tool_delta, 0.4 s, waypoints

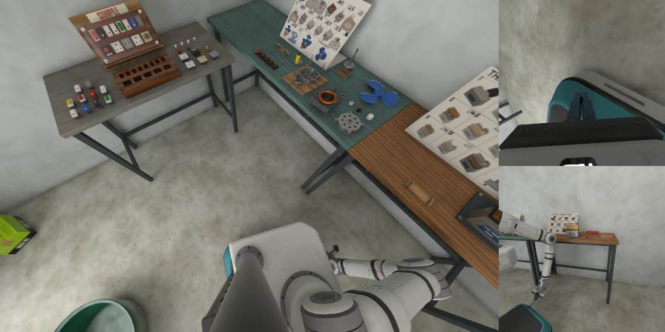R 372 1162 -35, -32 87 38, 56 50 -66, 4. Base. Head 74 66. Camera 1463, 0 91 41, 100 0 0

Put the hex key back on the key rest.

R500495493500500500497 B500500500 E499500
